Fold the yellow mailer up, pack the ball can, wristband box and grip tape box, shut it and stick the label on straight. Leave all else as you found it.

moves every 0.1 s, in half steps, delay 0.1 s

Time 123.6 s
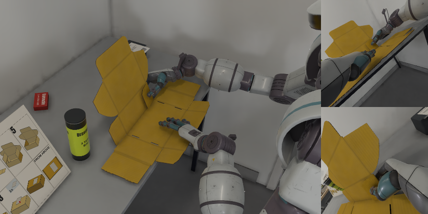C541 R494741552462525411412517543002t523546652i529570653m507565653e644725546 L533759490478594526564534431033t572372592i538323619m504314629e556745345

L558482498496504499500t502501500
L560486498498504499500t501500500
Rt499517494i500490496 L559486500498504499500t499500500e520508509
L559490500497506497500t498499500
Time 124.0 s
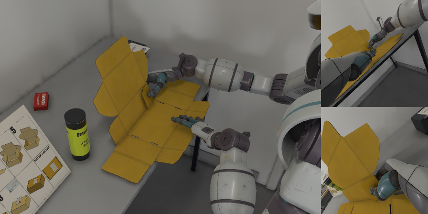C541 R494741552462525411412518543002t523546652i529570653m507565653e644725546 L546755489479594525562533429036t574373592i538323619m506310626e561747346

L557492502497506497500t500499500
L559496500t498499500
L559498500498504499500t499500500
L561504501496506499500t501500500e526510510
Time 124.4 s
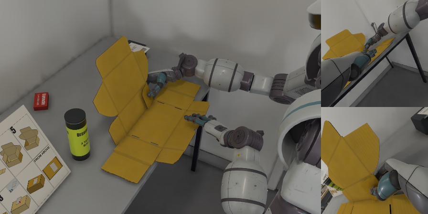C541 R494741552462525411412518543002t523546652i530570653m507565653e644725546 L558753489481595525560531426036t575373592i538323619m506310626e567749349

L558512500t499500500
L556522499499504497500
L549532501497506497500e520502492
L538540501496506499500
